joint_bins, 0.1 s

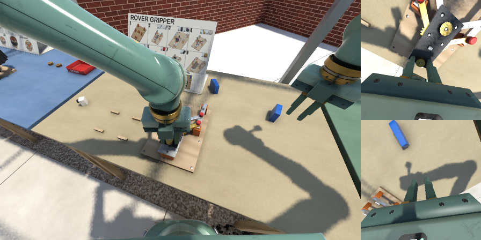R joints 130 72 -106 120 -117 116 -122, 423 -340 151, 0 0 -100, -76 -65 0, 19. L joints 137 10 -121 118 133 -65 107, 382 26 86, 0 0 -100, -2 -100 0, 30. Torso joints 242. Base. Camera 184 -2 429, 62 -1 -78, -2 -100 0

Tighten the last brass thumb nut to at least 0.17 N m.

128 128 128 128 128 128 128 44 136 122 120 128 135 139 162 69 128 128 128 128
